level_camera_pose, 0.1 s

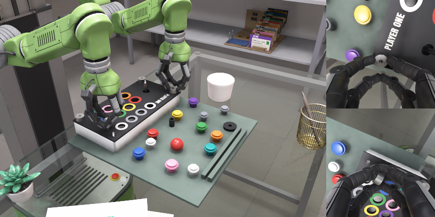R -159 468 661, 1 100 0, -98 1 17, 0, tips 19 -6 146, 18 1 145, -18 4 146, -18 -5 147. L 26 480 865, 0 100 1, -95 0 32, 17, tips 18 16 146, 18 -16 145, -18 -5 146, -18 5 146. Base. Camera 551, -1 55 84, 100 2 0
R460617415501600500402501517000t500500500i500500500m500500500r500500500 L507620466500600501405500532017t500500500i500500500m500500500r500500500 B500500500

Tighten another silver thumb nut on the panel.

R457619417500600500402500517000t499524485i500465474m500463473r500539472 L507620466500600500405500532002t500475487i500536479m500536473r500464473
